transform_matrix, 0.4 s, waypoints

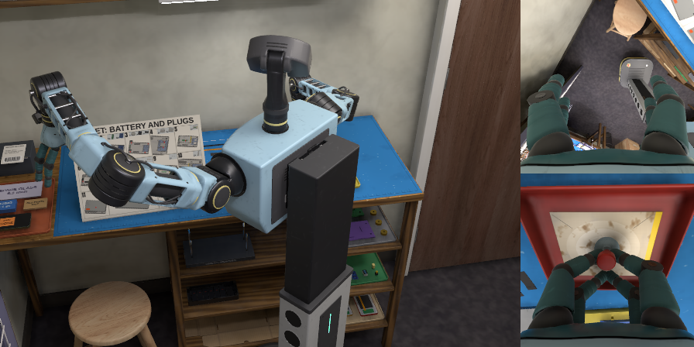R 421 -607 882, 1 1 -100, -71 -70 -1, 5, tips 18 -11 130, 19 10 130, -19 4 131, -19 -6 131. L 387 409 1289, 0 0 -100, 0 -100 0, 112, tips 19 66 131, 19 -66 131, -19 -66 131, -19 66 131. Base. Camera -822 1114 2227, 52 -62 -59, -77 -64 1
right matrix: 0.700 -0.714 0.014 0.421 -0.715 -0.700 0.007 -0.607 0.005 -0.014 -1.000 0.882; gripper: 0.005; thumb: 0.018 -0.011 0.130; index: 0.019 0.010 0.130; middle: -0.019 0.004 0.131; ring: -0.019 -0.006 0.131
left matrix: 1.000 0.000 -0.002 0.387 0.000 -1.000 -0.001 0.409 -0.002 0.001 -1.000 1.289; gripper: 0.112; thumb: 0.019 0.066 0.131; index: 0.019 -0.066 0.131; middle: -0.019 -0.066 0.131; ring: -0.019 0.066 0.131
base: 0.000 0.000 0.000

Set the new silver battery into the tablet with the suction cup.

right matrix: 0.701 -0.693 0.170 0.417 -0.713 -0.681 0.164 -0.611 0.002 -0.236 -0.972 0.881; gripper: 0.000; thumb: 0.018 0.011 0.118; index: 0.017 -0.024 0.107; middle: -0.019 -0.032 0.102; ring: -0.019 0.030 0.103
left matrix: 1.000 0.000 -0.001 0.387 0.000 -1.000 -0.001 0.409 -0.001 0.001 -1.000 1.290
